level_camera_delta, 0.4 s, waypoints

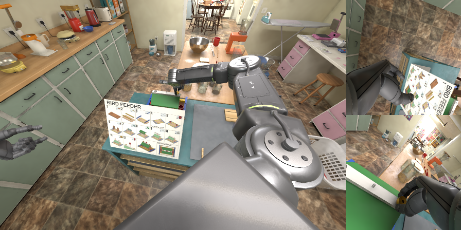R 26 512 593, -1 100 0, 31 0 95, 16, tips 12 24 104, 20 50 106, 6 55 106, -8 35 48, -18 35 43. L -424 328 178, 60 40 69, 32 -91 25, 25, tips 13 -13 105, 13 -66 106, 6 -37 62, -8 -34 56, -18 -33 50. Base. Head -35 52. Camera 683, 0 79 61, 100 0 0

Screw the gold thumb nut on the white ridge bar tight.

R502501499499553499485t502516495i499494498m499491497r500501499l500500500 L500500500500500500501t500500500i500500500m500500500r500500499l500500500 B500500500 E501500
